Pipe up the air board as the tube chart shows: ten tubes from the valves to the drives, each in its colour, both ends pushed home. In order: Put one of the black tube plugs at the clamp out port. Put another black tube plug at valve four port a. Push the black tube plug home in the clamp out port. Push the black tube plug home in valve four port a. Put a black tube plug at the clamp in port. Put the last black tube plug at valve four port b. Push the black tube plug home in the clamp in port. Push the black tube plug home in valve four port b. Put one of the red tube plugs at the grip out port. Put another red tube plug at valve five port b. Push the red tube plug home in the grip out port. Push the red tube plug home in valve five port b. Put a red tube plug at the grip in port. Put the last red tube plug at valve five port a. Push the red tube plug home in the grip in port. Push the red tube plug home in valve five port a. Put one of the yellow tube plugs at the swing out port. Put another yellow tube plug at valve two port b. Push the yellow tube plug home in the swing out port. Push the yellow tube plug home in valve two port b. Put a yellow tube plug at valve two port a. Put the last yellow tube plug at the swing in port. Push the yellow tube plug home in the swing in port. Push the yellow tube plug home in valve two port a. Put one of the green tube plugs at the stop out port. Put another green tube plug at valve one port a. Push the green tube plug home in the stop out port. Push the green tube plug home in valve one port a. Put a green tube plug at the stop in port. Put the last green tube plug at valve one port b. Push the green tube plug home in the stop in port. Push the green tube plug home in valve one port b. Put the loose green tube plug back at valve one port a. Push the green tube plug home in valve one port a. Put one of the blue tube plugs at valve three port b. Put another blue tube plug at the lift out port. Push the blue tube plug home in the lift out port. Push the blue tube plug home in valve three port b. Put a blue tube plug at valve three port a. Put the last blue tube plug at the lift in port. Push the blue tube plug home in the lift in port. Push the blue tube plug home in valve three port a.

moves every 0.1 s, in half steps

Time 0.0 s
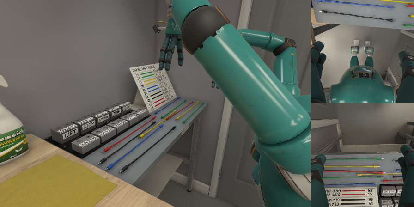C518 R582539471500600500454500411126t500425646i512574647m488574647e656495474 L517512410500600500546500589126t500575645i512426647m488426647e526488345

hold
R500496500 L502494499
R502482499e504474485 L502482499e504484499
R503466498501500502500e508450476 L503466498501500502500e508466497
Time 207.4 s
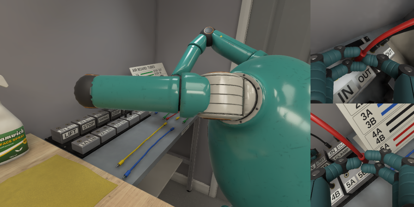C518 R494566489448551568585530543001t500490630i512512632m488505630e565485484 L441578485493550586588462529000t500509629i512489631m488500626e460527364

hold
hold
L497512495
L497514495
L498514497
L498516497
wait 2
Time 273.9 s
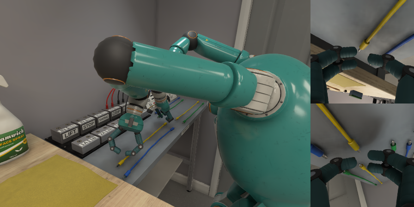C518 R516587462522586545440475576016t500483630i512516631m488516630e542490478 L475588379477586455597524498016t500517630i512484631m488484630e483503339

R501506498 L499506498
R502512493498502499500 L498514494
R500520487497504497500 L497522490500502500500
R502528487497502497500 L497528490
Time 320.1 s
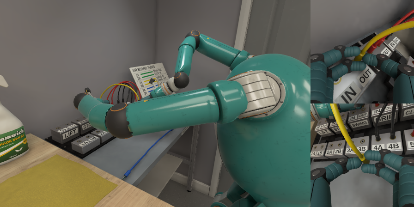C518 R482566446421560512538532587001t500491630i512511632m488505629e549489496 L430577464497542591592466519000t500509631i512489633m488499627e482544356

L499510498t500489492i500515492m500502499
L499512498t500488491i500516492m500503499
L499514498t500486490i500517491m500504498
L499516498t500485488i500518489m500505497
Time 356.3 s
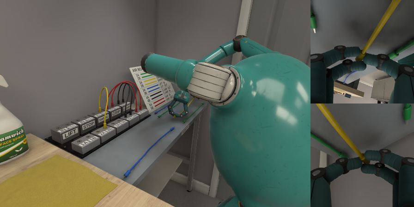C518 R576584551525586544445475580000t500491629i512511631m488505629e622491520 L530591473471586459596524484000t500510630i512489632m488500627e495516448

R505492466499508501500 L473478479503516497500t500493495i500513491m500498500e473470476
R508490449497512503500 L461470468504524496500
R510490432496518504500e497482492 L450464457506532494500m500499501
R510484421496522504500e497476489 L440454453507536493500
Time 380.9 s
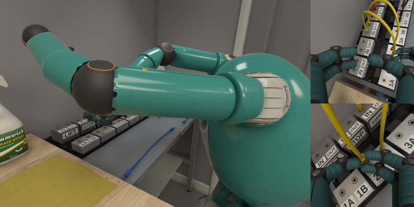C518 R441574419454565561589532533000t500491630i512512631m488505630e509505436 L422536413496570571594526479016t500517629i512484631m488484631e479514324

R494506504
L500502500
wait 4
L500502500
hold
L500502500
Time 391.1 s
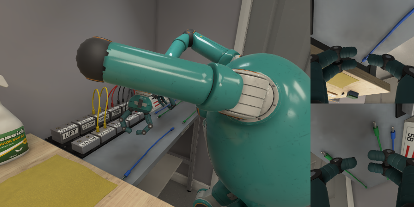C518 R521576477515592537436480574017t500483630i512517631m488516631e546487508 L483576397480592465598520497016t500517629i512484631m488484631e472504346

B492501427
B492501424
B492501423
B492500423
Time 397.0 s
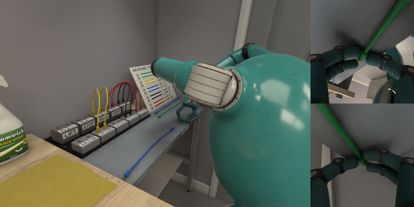C518 R590596550523586546441475577009t500485629i512509631m488514631e635501514 L543596469472587458596525488009t500514629i512489630m488487631e507520446

Rt500504498 Lt500488493i500509494m500512494
Ri500499499 Lt500485491i500513493m500514493
Lm500511494
Rt500503499i500497499m500497499 Lt500485490i500513493m500511494
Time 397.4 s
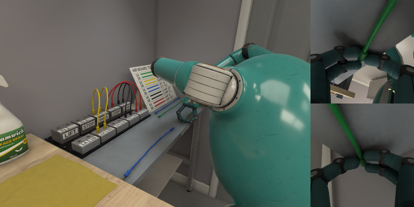C518 R590596550523586546441475577006t500487629i512510630m488511630e635501514 L543597469472587458596525487004t500511629i512489629m488492629e507520446

Rt500504498 Li500514493m500510495
Ri500496499m500496499
Rt500505497m500496498
Ri500495498m500495498
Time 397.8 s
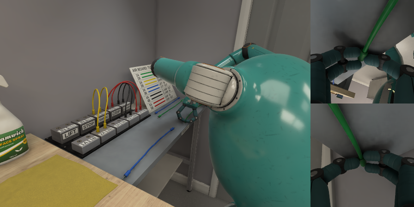C518 R590596550523586546441475577006t500487629i512510630m488511630e635501514 L543597469473587458596524487003t500511629i512490630m488492629e507520446

Rt500506497i500494498
Rt500507497m500494498
R501498499 L500498500
R501492499t500508496i500493497m500493497 L500492500
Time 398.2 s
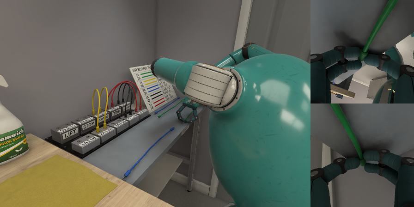C518 R590595549523586545441475577005t500488629i512510631m488510630e635501514 L543596469473587458596524487003t500511629i512490630m488492629e507520446

R499482496499502501500t500509495i500492496 L497480500t500486490i500513494m500508496
R497472489t500509494i500491495m500493497 L494470497500502500500t500489492i500510495m500505497
R494468475499506501500t500509494i500489494 L482466487501508499500
R491468458497510500500t500510494i500488494m500497499 L467464479501512499500
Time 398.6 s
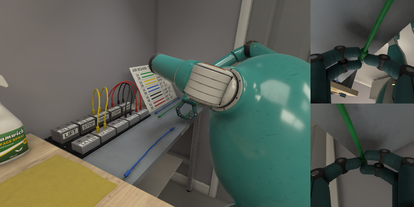C518 R589589545523587544444475579000t500490629i512511632m488503627e637498514 L540590467471587460596524484003t500511629i512490630m488492630e505516445

R487470439497514500500t500507496i500490495m500500501 L447466471503518497500
R483474424497518503500t500509495i500488494m500499500 L435468461504524496500
R482476415496522504500t500510494i500486493m500498500 L426470455504526496500
R482478410496522504500t500511493i500486492m500497499e472480492 L423470452504528496500e427460440
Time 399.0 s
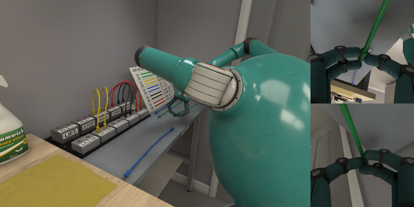C518 R586584528527588538456476587000t500491629i512511633m488502627e634494512 L526583459468589468592522468003t500511629i512490630m488492629e491508435

R482480410494522503500i500485492m500497499e467480490 L423472452503528494500e429462433
R482480410494522503500t500511493m500497499e465480490 L425474454503526494500
R484478411496524504500t500513491i500483490m500496498 L432476458504524496500
R484478414496522504500t500512492i500484491m500497499 L443478466503520497500
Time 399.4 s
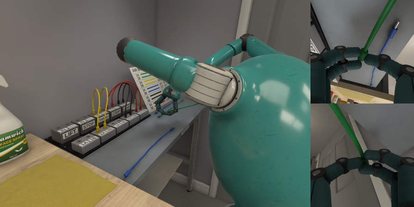C518 R582579509530590531472477593000t500492629i512511633m488501627e626490510 L511577449466591478585520451003t500511629i512490630m488492629e476501420

R487484422494520503500t500513491i500483490m500496498 L460486475501514499500
R487486436494516503500t500514490i500481489m500495497 L476492485500510500500t500489491m500505498
R491490455496512501500i500482490m500495498 L487496493
R494494472499508501500t500511492i500484491m500497498
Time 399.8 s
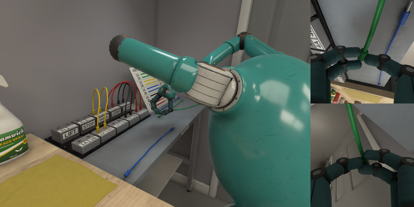C518 R580576497531591526481480596000t500492629i512511633m488500627e621488508 L506576446465592481582520446003t500511629i512490630m488492630e471500412

R497498486499504501500
Rt500512492m500497498
hold
R500500500
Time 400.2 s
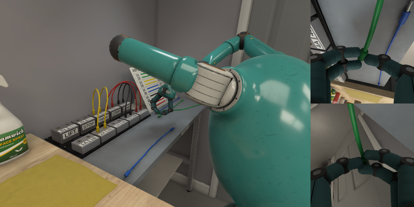C518 R579576495531592525483480597000t500492629i512511633m488500627e620488508 L506576446465592480582520447003t500511629i512490630m488492630e472500412

B500500501
B501501508
B502504521
B504507536
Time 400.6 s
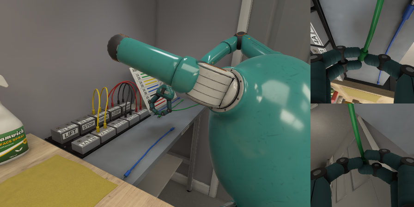C518 R574576494530592526479480596000t500492629i512511633m488500627e616488509 L503576443466591479584520450003t500511629i512490630m488492630e470500409

L497500500501500499500m500504499 B505510549
B506512559
L499500498 B506513567
B506514572
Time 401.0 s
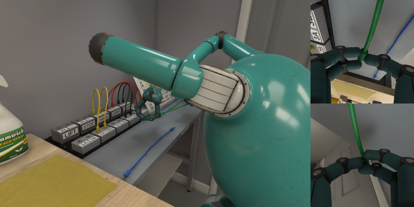C518 R549576487525592531462480590000t500492629i512511633m488500627e591488510 L489576424470592474592520467003t500511629i512490630m488492630e464500386

B506514573
B506513570
B506512564
L503500501 B505511556
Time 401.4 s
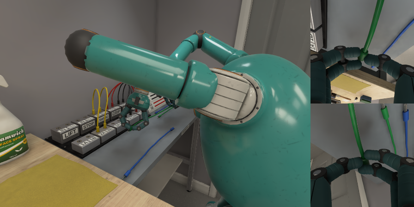C518 R525576475519592535444480581000t500492629i512511633m488500627e559488505 L478576400476592468597520486003t500511629i512490630m488492630e461500357

B504509544
B503506531
B502502516
hold
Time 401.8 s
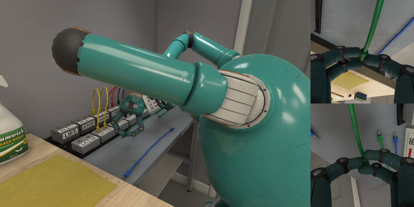C518 R516576468516592537438480576000t500492629i512511633m488500627e545488500 L475576390479592466598520494003t500511629i512490630m488492630e462500343

hold
hold
hold
Lt500488490
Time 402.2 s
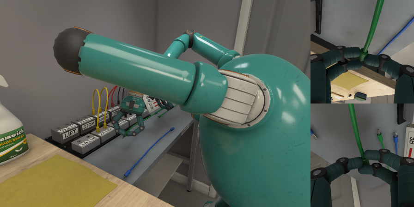C518 R516576469515592537438480576000t500492629i512511633m488500627e545488501 L476576391479592466598520493003t500511629i512490630m488492630e462500344

hold
hold
R497498497499502502500 L492488502506500498500
R491498492498504507500 L483474505516498497500
R485496486495506512500 L472454510528496496500
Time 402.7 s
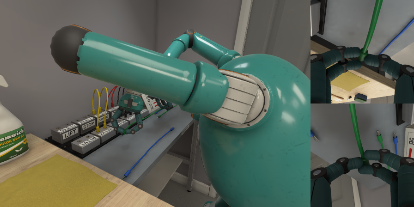C518 R516575468515592536439480577000t500492629i512511633m488500627e545487501 L475574391480593469598519494003t500511629i512490630m488492630e463499340

R481494478492508517500 L461436516538496493500
R476492474490512522500 L448420521545494491500
R471492471488514524500 L440410524553494489500
R470492469486516525500 L438406522557494490500e528490404
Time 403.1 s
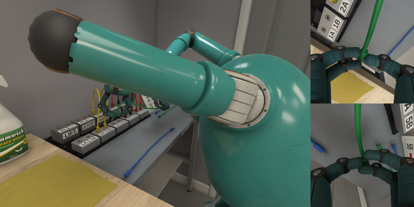C518 R510574463503596529450476583000t500492629i512511633m488500627e547487501 L464557396487599502599513505003t500511629i512490630m488492630e466495321

R470492467486514525500 L438406522557492490500e530494418
R470492467487514527500 L435412527557492490500e525504435
R468492470487516527500 L429422529557492490500t500487489e520512446
R468492470486516525500 L420440534557494490500
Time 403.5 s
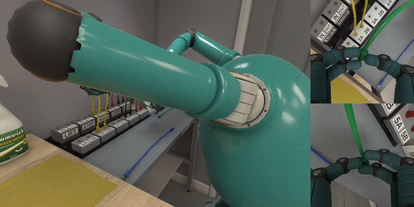C518 R503572456487597520465476591000t500492630i512511633m488500627e547486501 L449538403493590543599502514003t500511629i512490630m488492630e472495306

R470494469488514524500e494496493 L411458538557494490500t500486488i500512494m500505499
R470494469489514526500 L403476541557492490500t500485487i500514492m500506499
R472492469489514526500 L402492541555492490500t500484486i500515490
R472492469486514525500t500513491i500482490m500496498 L411506538550492492500t500483486i500518489m500504500
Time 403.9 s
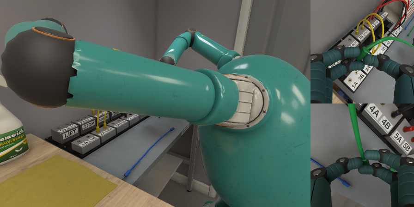C518 R496571450472595515478479595000t500492630i512511633m488500627e546486500 L432531411496569572598489516000t500510628i512489631m488497628e470504305

R470496469486514525500t500515489i500481489m500494496 L426524532540494493500m500501502e484550515
R470496469486516525500t500516488i500480488m500493496 L450542521528496496500
R472494467489516526500i500480488 L470556513516496497500t500484486i500517491m500499503
R473498466489514526500 L489574505508498498500
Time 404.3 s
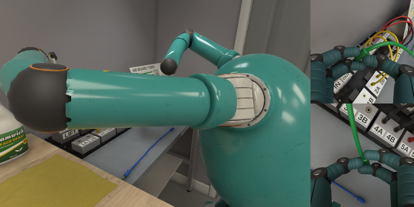C518 R489569442455588510495486599000t500493629i512509632m488499627e542488498 L418540417495549587597481516000t500508628i512489631m488499629e467515307

R470492467487514527500t500514489i500482489m500494496 L499574502
R468492470487514527500t500512492i500484492m500497498e476516482 L502580501
R470494467489514526500e473512479 L502578501t500487489i500516491m500496503
R470494467488516524500 L501576504t500489490m500495503
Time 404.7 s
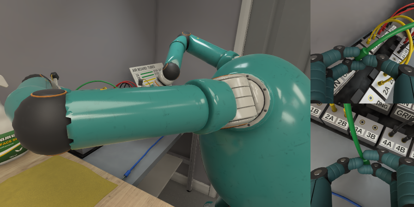C518 R483568436441580509506493600000t500493630i512509633m488499628e537491494 L417554417495547588597481516000t500508628i512489631m488499629e466523307

R468492468486516525500i500484491m500496497 L498570509
R470496469487514527500 L499564519
R470492467489514526500 L499544532
R475494470490512522500 L499528546
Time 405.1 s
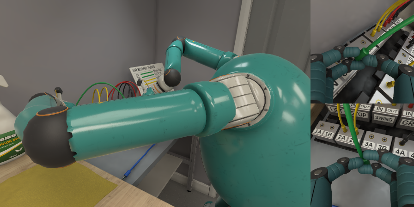C518 R476566429428569510518505598000t500493630i512509633m488500628e530497489 L417568420495547588597480516000t500508628i512489631m488498629e465531311

R478496475491510519500e475516472 L498516557
R485496484494508514500 L496510566e483502555
R490498488496506509500 L497508568
R494496493 L497500561500498500500t500488489i500517490
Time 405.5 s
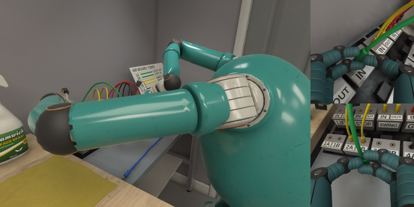C518 R471565424421559512524513596000t500493630i512509633m488500628e526500484 L416571435495547588597480516000t500508628i512489631m488498629e462533323

R498500499499500502500 L500506550t500488490
R500500500 L500504535m500495503
L498502523t500489490
L499502511
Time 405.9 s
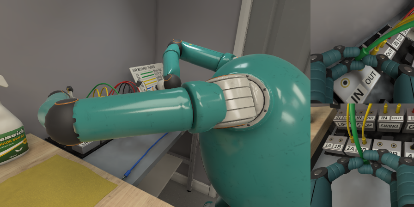C518 R471565424420559512524514596000t500493630i512509633m488500628e526500484 L416572443495547588597480516000t500508628i512489631m488498630e460533331

hold
hold
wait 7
Li500517489m500495504
hold
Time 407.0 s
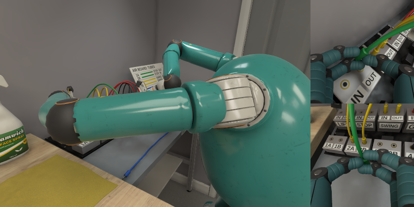C518 R471565424420559512524514596000t500493630i512509633m488500628e526500484 L416573444495547588597480517000t500508628i512489631m488498630e460534331

hold
hold
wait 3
L500498494
L501498483
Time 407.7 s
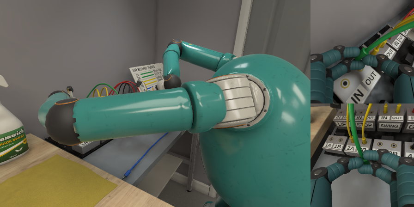C518 R471565424420559512524514596000t500493630i512509633m488500628e526500484 L416572443495547588597480517000t500508628i512489631m488498630e461533331

L501496468
R500500500 L502496458
L503494445
R501500502501500498500 L503494439500502500500
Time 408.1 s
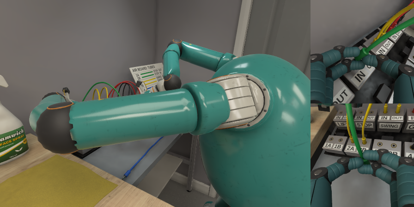C518 R471565424420559512524514596000t500493630i512509633m488500628e526500484 L417571432494547588597480517000t500508628i512489631m488498630e462533322

R503502503503498495500 L502492435
R506502507504496493500 L503488439
R512506513507494488500 L504478449i500518488
R518508518508492483500 L503466460
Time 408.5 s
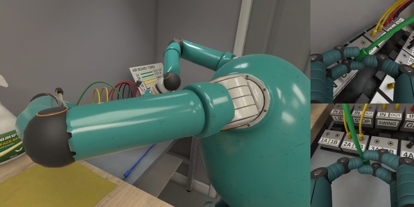C518 R473566426424564511522508597000t500493630i512509633m488500628e528499485 L417568420495547588597480516000t500508628i512489631m488498630e465531311

R524510524510490478500 L501452475
R527512528513486473500 L500440485e504460486
R527514528513486471500 L500430494
R525512528513486471500 L499424498
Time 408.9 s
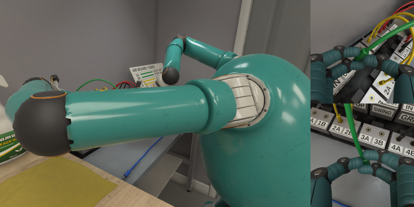C518 R479569431437577511512497599000t500493630i512509633m488500628e532494490 L417554417495547588597480516000t500508628i512489631m488498630e466523307

R525512528513486473500 L500426500
R527512528513486473500 L502424499
R527514528514488471500 L506428498498500501500
R527514528514488471500 L510432493494500502500
